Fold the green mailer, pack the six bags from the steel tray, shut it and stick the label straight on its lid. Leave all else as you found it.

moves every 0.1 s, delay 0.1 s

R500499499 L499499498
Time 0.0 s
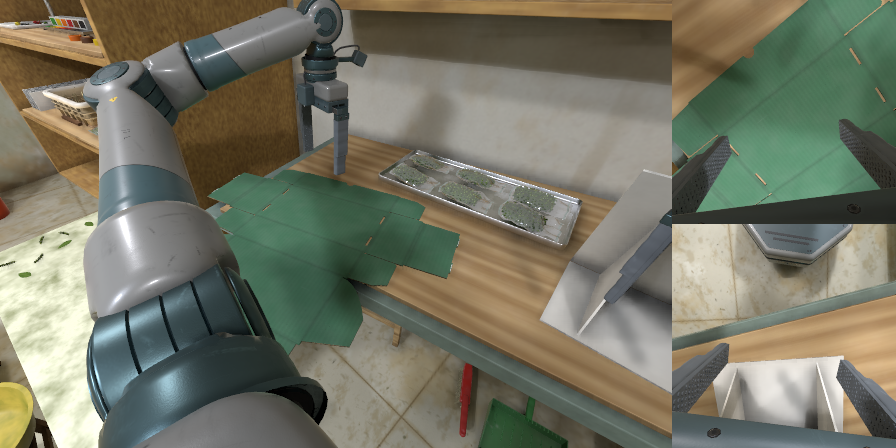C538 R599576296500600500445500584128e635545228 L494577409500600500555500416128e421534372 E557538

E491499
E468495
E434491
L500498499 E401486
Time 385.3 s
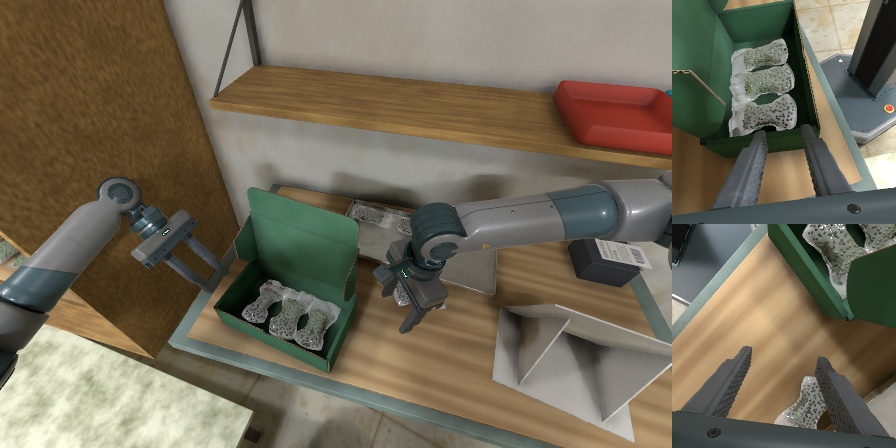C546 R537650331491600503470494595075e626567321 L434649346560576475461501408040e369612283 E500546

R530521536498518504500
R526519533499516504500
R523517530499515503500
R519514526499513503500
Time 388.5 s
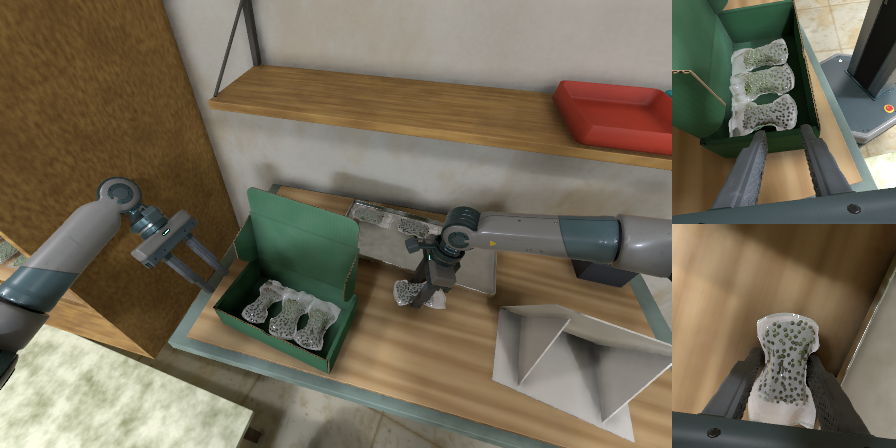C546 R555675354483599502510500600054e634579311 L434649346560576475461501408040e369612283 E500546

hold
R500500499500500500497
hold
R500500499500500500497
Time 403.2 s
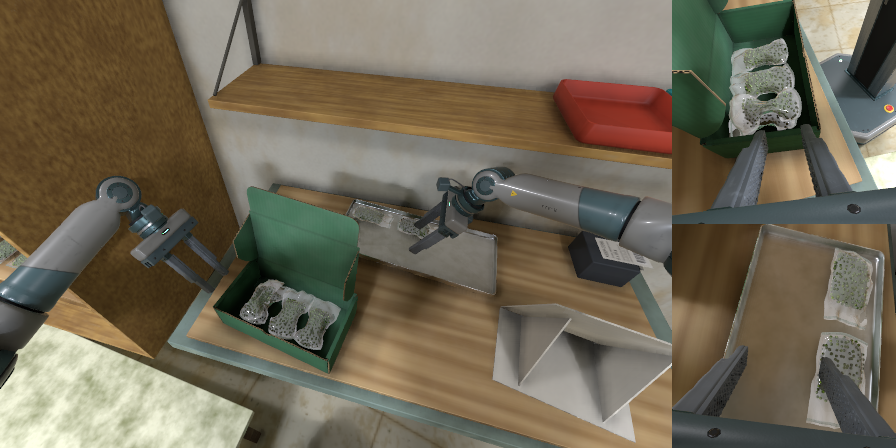C546 R559661393455588518532497595084e633578311 L434648346560576475461501408040e368612283 E500546

R510506532500503503500
R509505529500503502500
R509506526500503502500
R507509523
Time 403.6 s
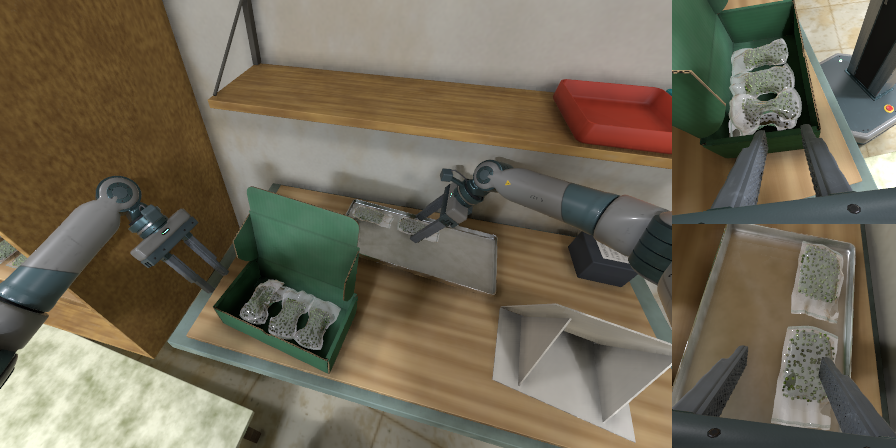C546 R563663405452586519535499594084e626582316 L434648346559577475461501408040e368612283 E500546

R505514518501502501500
R502519512501501501500
R499521507
R499518503
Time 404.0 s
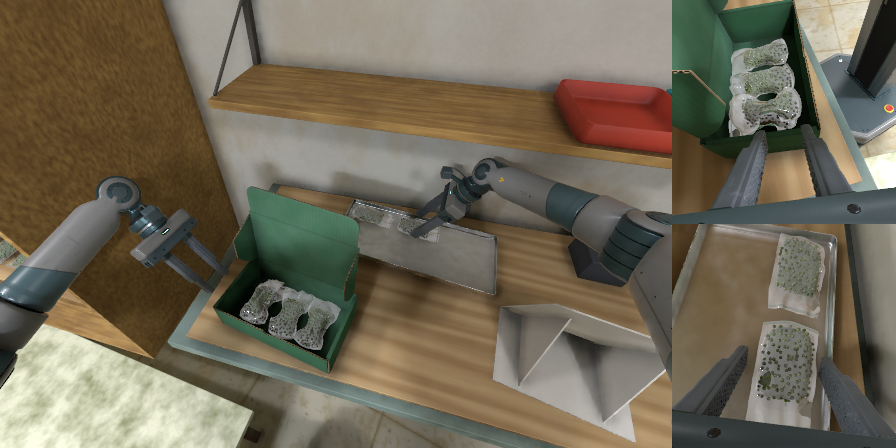C546 R565668412451585519536500593084e619586319 L434648346560576475461501408040e368612283 E500546

R498513501
R499507499
hold
hold
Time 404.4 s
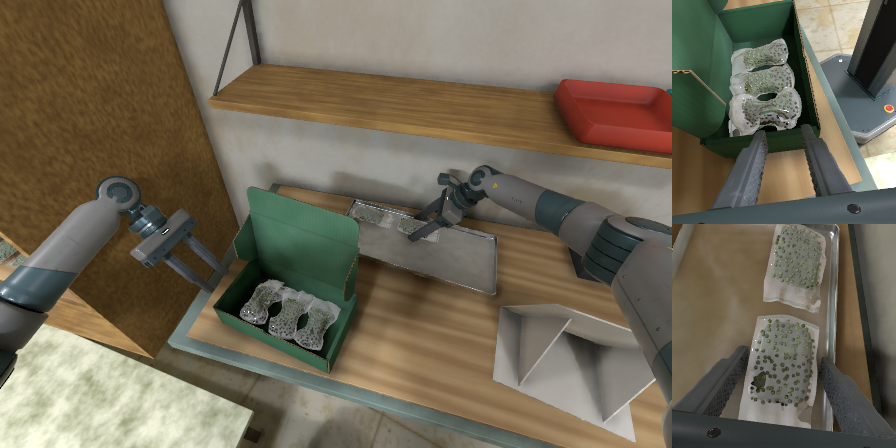C546 R564673413451585520537500593084e616589320 L434648346560576475461501408040e368612282 E500546

R500500499500500500497
hold
hold
R500500499500501500497
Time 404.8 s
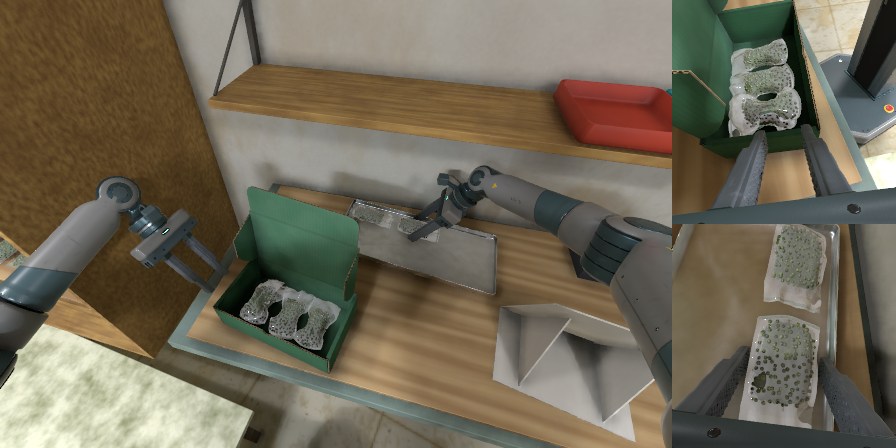C546 R564673413451585519537500593081e616589321 L434648346560576475461501408040e368612283 E500546

hold
R500500499500500500497
hold
R500500499500500500497
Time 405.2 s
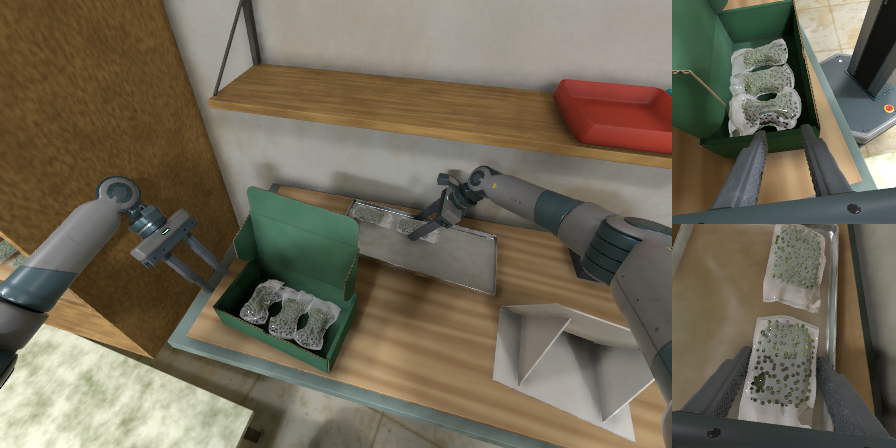C546 R564673413451585520537500593075e616589321 L434648346560576475461501408040e368612283 E500546

hold
R500500498500500500497
hold
R500500498500500500497
